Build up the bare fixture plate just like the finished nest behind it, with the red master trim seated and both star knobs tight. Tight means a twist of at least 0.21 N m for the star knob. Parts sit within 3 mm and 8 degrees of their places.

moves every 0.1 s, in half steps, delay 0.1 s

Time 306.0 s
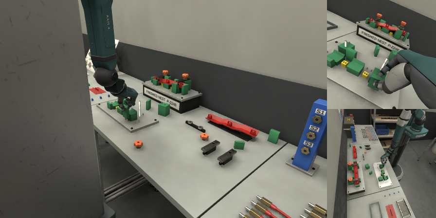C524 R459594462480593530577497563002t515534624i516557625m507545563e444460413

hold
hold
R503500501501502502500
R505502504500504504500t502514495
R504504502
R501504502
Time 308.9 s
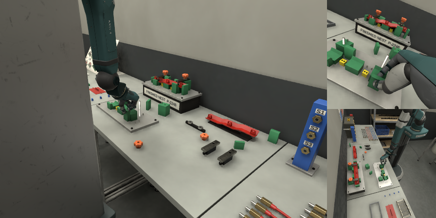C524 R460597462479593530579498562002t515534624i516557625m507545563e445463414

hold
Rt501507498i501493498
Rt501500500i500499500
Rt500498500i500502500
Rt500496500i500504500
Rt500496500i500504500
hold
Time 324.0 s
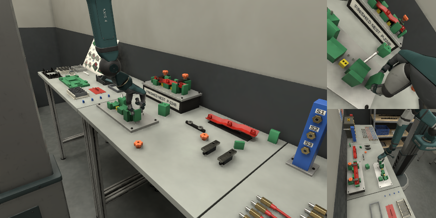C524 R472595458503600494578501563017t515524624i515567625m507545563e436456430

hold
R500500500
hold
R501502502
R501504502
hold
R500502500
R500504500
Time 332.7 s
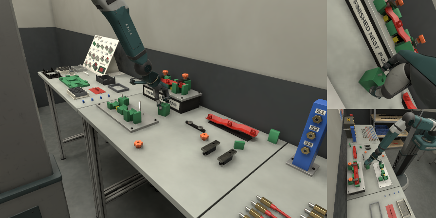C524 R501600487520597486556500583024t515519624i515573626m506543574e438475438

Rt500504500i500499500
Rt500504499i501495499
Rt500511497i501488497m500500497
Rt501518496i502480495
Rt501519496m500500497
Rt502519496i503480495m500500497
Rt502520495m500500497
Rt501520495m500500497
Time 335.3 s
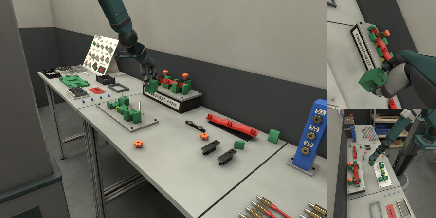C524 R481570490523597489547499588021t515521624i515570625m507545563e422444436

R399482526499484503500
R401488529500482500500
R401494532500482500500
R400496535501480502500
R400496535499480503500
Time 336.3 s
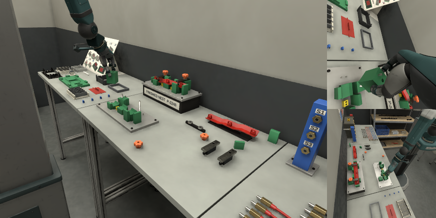C524 R430565505525597497514500599021t515522624i515570625m507545563e399434443

R423496526498482501500
R442496520499488503500
R460496514501492502500t502519496
R479496508
R490498503
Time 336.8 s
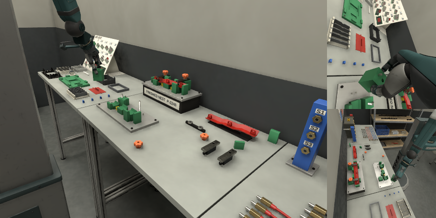C524 R417565510525597499504500600021t515521624i515570625m507545563e393434445

hold
hold
hold
B496500501
B488500502
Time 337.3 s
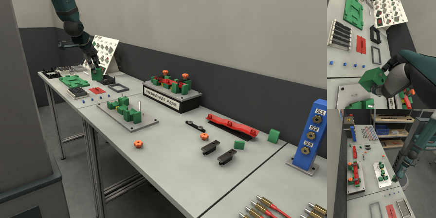C524 R417565510525597499503500600021t516521624i515570625m507545563e393434444

B478500503
B468500504
B460500506
B452500507
B446499508
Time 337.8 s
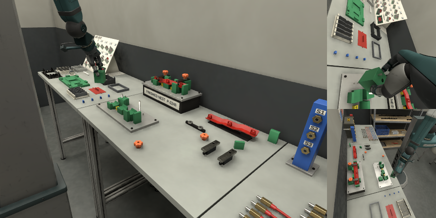C524 R425565496525597499502500600021t516521624i515570625m507545563e402434431

B439499509
B434499508
B429500507
B428499508
B426499510
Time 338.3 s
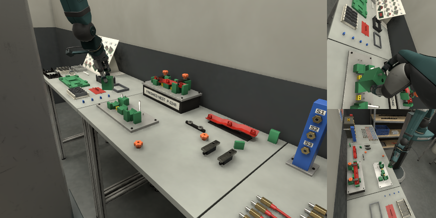C524 R441565470524597500499500600021t516521624i515570625m507545563e421434404

B425499509
B426500507
B429499508
B432499509
B436499508
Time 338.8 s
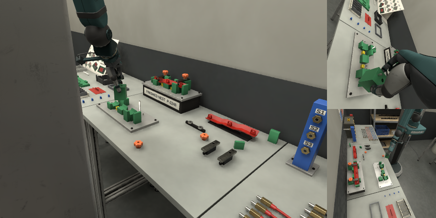C524 R460565442524597501496500600021t516521624i515570625m507545563e441434376

B441500505
B448500506
B456500506
R497500502 B464500505
B473500503
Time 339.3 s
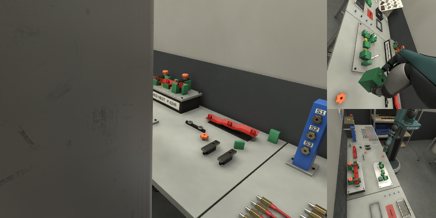C524 R474565423524597502494500600021t516521624i515570625m507545563e456434356

B482500502
B491500501
B498500496
B502500487
B503500475
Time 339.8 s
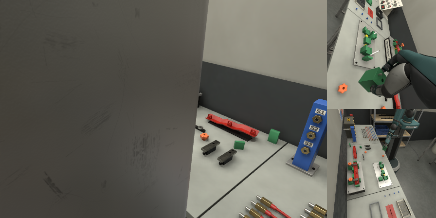C524 R478565420524597501495500600021t516521624i515570625m507545563e460434353

B503500463
R503500498 B504500452
B505500442
B506500435
R501498502 B507500428
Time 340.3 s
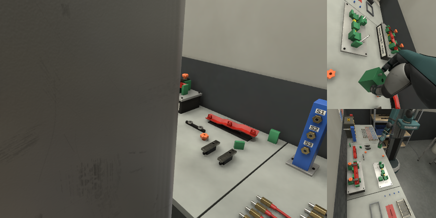C524 R503565414524597496515500599021t516522624i515570625m507545563e471434352

B507499422
R502498499 B507499418
R502500499500500500500 B507499416
B507499417
B507499417
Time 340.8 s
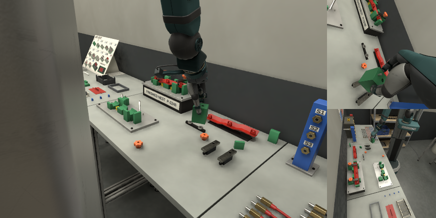C524 R535565399523597490540500592021t516522624i515570625m507545563e489434348

B507499421
B507499426
B506500432
B505500439
R497498499 B504500448
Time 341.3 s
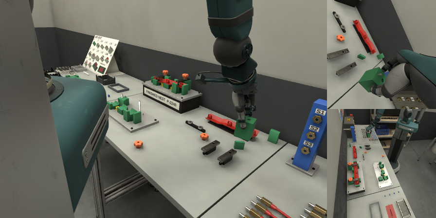C524 R560565378519597485562500578021t516522624i515570625m507545563e502434339

B504500458
B503500469
B502500481
R500500500
R498500501
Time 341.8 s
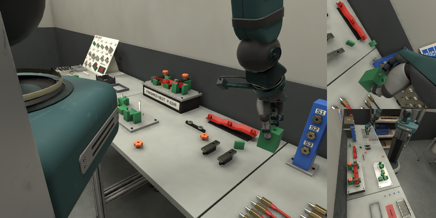C524 R568565368518597483570500572021t516522624i515570625m507545563e507434336

hold
hold
hold
R497498502
R478498510500496500500
R456498520500492500500
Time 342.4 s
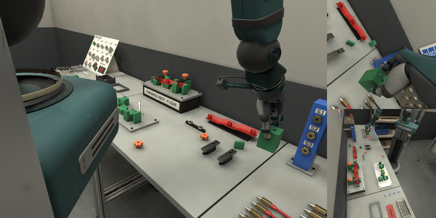C524 R567565369518597483569500572021t516522624i515570625m507545563e506433336

R434498533500486500500
R419500544500480500500
R410500552500478500500
R405498555500478500500
R404498553501476502500
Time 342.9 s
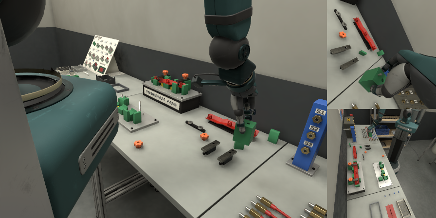C524 R549564378520597486558500582021t516522624i515570625m507545563e498430342

R404498553500476500500
R403498551500474500500
R403498551501474502500
R405500552501474502500
R406502554501474502500
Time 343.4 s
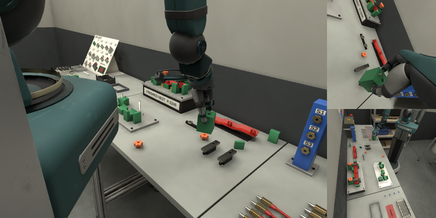C524 R525564391523597491538500592021t516522624i515570625m507545563e488428349

R406502557499472503500
R407496558500472500500
R406494561500472500500
R406496561501472502500
R409502562501474502500
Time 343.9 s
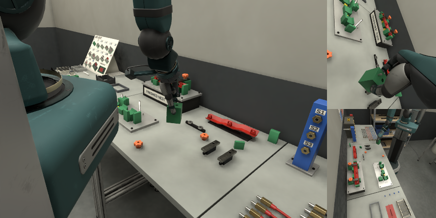C524 R503564405525597496515500599021t516522624i515570625m507545563e476427356

R411506565501474502500
R412502567501474502500
R412496572501476502500
R414496571501476502500
R415498570500478500500
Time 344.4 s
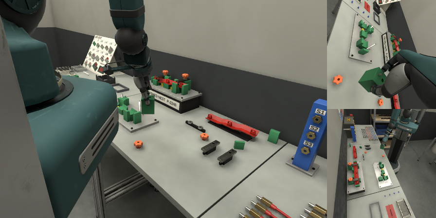C524 R479564423525597502491500600020t516522624i515570625m507545563e466430363

R415500570500478500500
R413498569501480502500
R413500569501480502500
R413500569501482502500
R416502571501482502500
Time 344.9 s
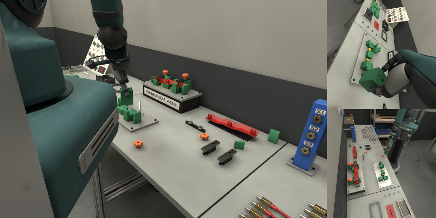C524 R461564438524597506475500597020t516522624i515570625m507545563e456434369

R420500574501484502500
R427500565500486500500
R434498554500488500500
R451496540501492502500
R469496527503496501500
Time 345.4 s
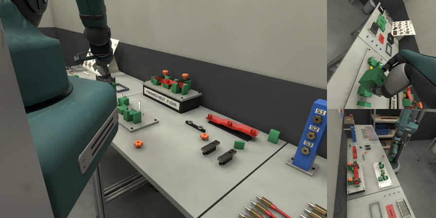C524 R442564456523597509462501593020t516522624i515570625m507545563e448441374

R485498513
hold
R498498501500500500500
hold
hold
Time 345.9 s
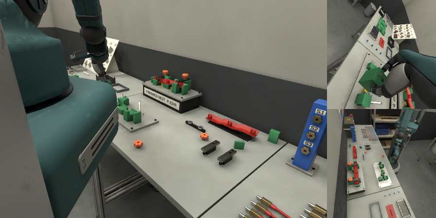C524 R440564457522597509461500592020t516522624i515570625m507545563e447441375

hold
R502500499
hold
R502500496
Rt500519495
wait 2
R500504500
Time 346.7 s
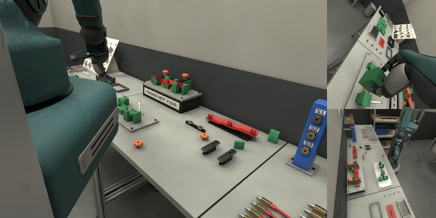C524 R440564457522597509461500592020t515522624i515570625m507545563e447441374

R500514500e500514500
R500528500e500528500
R502542499e500540500
R500552500e500548504
R500550500e499548503
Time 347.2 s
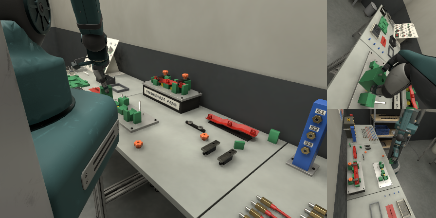C524 R440573457522597509462500592020t515522624i515570625m507545563e447449375

R500542500e500544500
R502542499e500542500
R502540499e500542500
R500542500e500542500
R500540500e499540498
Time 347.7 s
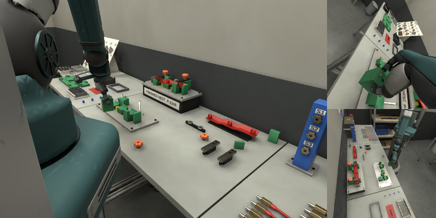C524 R440584457522597509462500592020t515522624i515570625m507545563e447460375

R500542500e500542500
R500538500e499540498
R500538500e501540497
R500528500e500534493
R500514500t502519496
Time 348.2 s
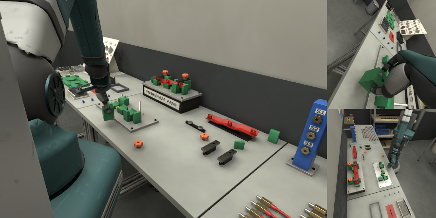C524 R440594457522597509461500592020t515522624i515570625m507545563e447471375

hold
hold
hold
hold
hold
R499502498
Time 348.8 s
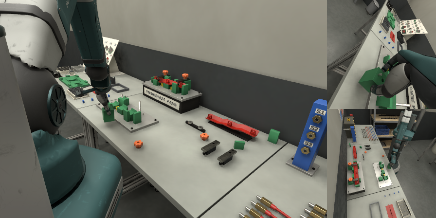C524 R440594457522597509461500592020t515522624i515570625m507545563e447471375

R498506497
R498512497
R501512497
R502512499
R500512500
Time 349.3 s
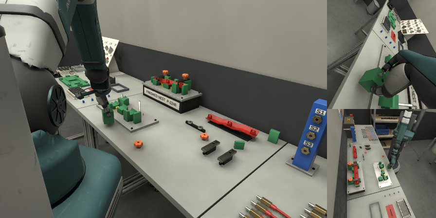C524 R440597457522597509461500592020t515522624i515570625m507545563e447473376

R500512500
R500510500
R500508500
R500506500
R500506500
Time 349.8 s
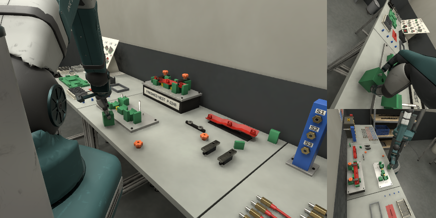C524 R440599457522597509461500592020t515522624i515570625m507545563e447475377

R502506499
R502506499
R500504500
hold
R500502500
hold
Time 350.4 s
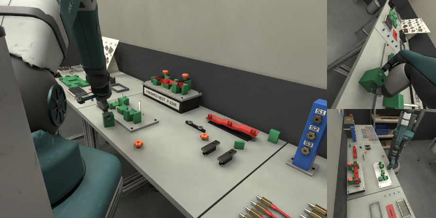C524 R440600457522597509461500592022t515521624i515571625m507545563e447475378

hold
Rt502514497i502487497
Rt500504499i500496499
Rt500499500i500501500
Rt500497500i500503500
R500500500t500495500i500505500m500500501
Rt500491500i500509500m500499505
Rt500494500i500507500m500498507
Ri500504500m500499507
R500500500m500500506
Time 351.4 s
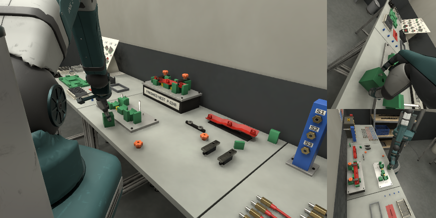C524 R440601457522597509461500592033t515513624i515580625m507543569e447475378

hold
Rm500501503
hold
Rt500501500
R498498501
hold
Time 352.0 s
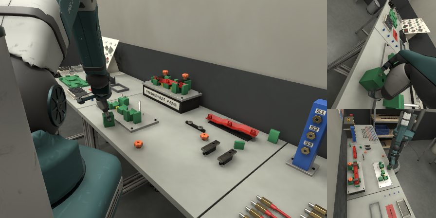C524 R440600457522597509461500592034t515513624i515581625m506544574e447475378

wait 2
R500498500
R500490500
R501470497
R502450496t500501500i500499500
R514430492500502500500
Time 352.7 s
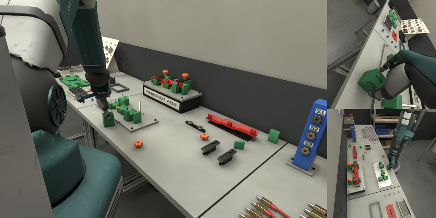C524 R440596457522597510461500592034t515513624i515581625m506544574e447472375

R529422483501506502500
R554440469499514503500t500505500i500495500m500500499
R575466457500520504500t500502500i500498500m500499500
R588484452500524504500t500505500i500495500m500500499
R591488450500524504500t500499500i500499500m500500501
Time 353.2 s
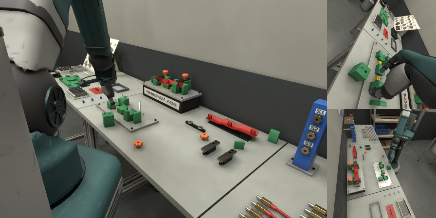C524 R451583450521597508472498596028t515517624i515577625m506543574e453460365

R593488444500526504500t500504500i500495500m500500499
R592488443502526503500t499500500i500499500m500500501
R594490443502526503500t500505499i500495499m500500499
R597492449502528503500t500501500i500499500m500500501
R601494458500528504500i500501500
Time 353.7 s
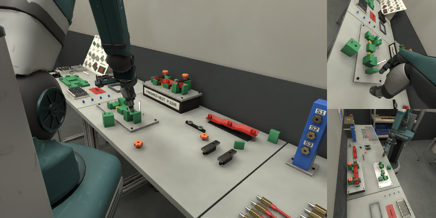C524 R474580436518598505494496600023t515520624i515572625m507544574e463454357

R604496468499528503500i500501500
R606496471501526502500
R608494470501526502500t500501500
R608496470501526502500t500505500i500496500m500500499
R609500472503528501500t500501500i500501500m499500500
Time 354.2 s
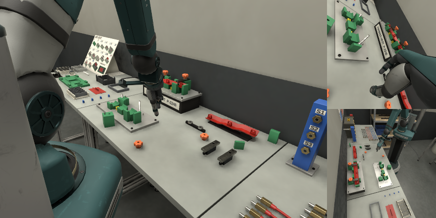C524 R502578427516599502521495598022t515521624i515572625m507544574e472454353

R610500474503526501500t500505499i500496500m500500499
R610496474501526502500t500499500i500501500m500500501
R610496474501526502500t500504500i500496500m500500499
R609500472503526501500t500498500i500501500m500500501
R607502469503524501500t500503500i500496500m500500499
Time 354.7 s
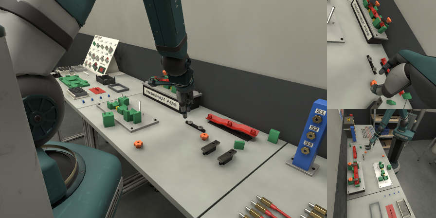C524 R526578422514599500541494591017t515524624i515570625m506543574e483456351

R606502467503524501500t500499500i500501500m500500501
R604498468503524501500t500504500i500497500m500500499
R603498471503522501500t500499500i500501500m500500501
R604498477503520501500t500503499i500496499m500500499
R607502482503520501500t500499500i500501500m500500501
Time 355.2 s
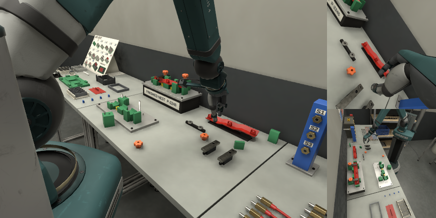C524 R552578415512599500559493580016t515525624i515569625m506543574e494461349

R610504494502516499500t500504500i500497500m500501500
R610506506502514499500t500500501i500500501m500500501
R606504515502512499500t500503500i500496500m500500499
R603504522502510499500t500499500i499500500m500500501
R602502524502508499500
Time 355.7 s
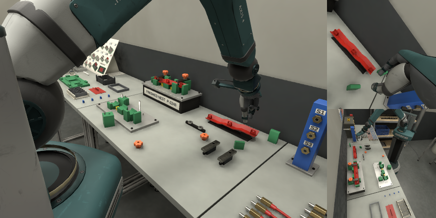C524 R579579416511599499569492572012t515528624i516566625m506543574e506472351

R599502528502508499500i500501500m500500501
R595510528502508499500
R582522527502506499500
R554542517
R528556509
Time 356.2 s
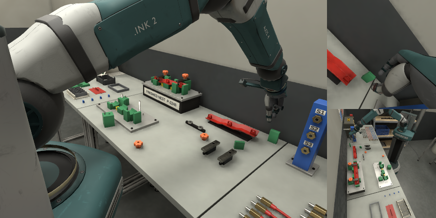C524 R602582423511599500574493567014t515526624i515567625m506543575e516491355

R509548504
R503530501
R500516500502500499500
R500514500
hold
